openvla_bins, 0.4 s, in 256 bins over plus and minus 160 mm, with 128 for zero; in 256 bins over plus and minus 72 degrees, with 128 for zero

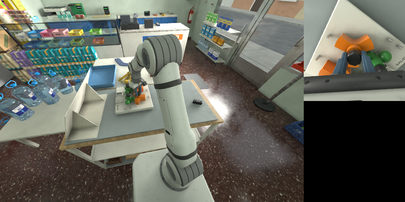R -106 -60 796, 0 67 74, -65 57 -51, 31. Base. Camera 678, 0 -67 -74

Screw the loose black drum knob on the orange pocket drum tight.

128 128 128 128 137 138 41 128 128 128
